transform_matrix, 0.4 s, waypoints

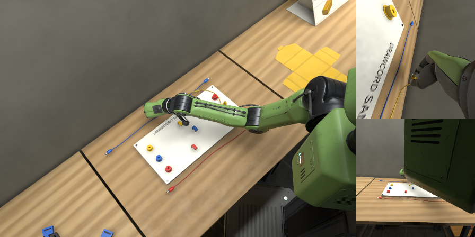R 637 -340 58, 33 -61 -72, 90 44 4, 2, tips 15 34 124, 16 59 126, 7 44 67, -10 41 59. Base. Camera 369 298 1104, 12 -49 -86, -99 -13 -6
matrix: -0.294 0.897 0.330 0.637 0.658 0.440 -0.611 -0.340 -0.694 0.037 -0.719 0.058; gripper: 0.002; thumb: 0.015 0.034 0.124; index: 0.016 0.059 0.126; middle: 0.007 0.044 0.067; ring: -0.010 0.041 0.059
base: 0.000 0.000 0.000

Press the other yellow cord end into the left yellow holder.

matrix: -0.007 0.987 0.162 0.587 0.891 0.079 -0.447 -0.357 -0.454 0.142 -0.880 0.073; gripper: 0.000; thumb: 0.016 0.040 0.123; index: 0.017 0.054 0.124; middle: 0.007 0.043 0.068
